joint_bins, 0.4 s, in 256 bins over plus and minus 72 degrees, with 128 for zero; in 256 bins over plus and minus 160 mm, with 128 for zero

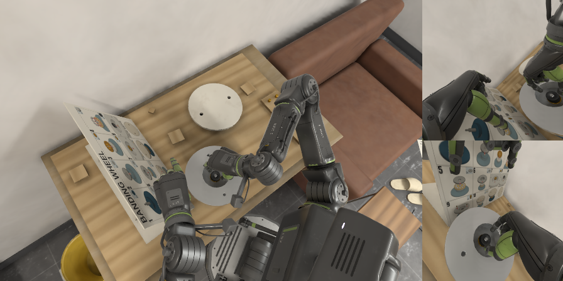R joints 122 43 -84 131 88 -98 92, 369 -125 138, 1 0 -100, 99 -10 1, 20, tips 15 23 124, 17 72 125, 6 45 62, -10 43 56, -22 42 51. L joints 115 36 -79 110 85 -53 38, 451 -24 239, 28 -33 -90, -59 68 -43, 71, tips 15 12 123, 15 -104 124, 6 -43 74, -10 -40 67, -21 -39 60. Torso joints 255. Base. Camera 339 115 904, 11 -40 -91, -90 -44 8

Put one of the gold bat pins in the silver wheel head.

129 143 137 124 135 132 97 62 128 127 128 127 128 128 128 127 136 128 127 134 128 127 132 128 128 128 128 128 128 128 188 128 128 128 128 128 128 128 128 128 128 128 128 128 128 128 128 128 128 128
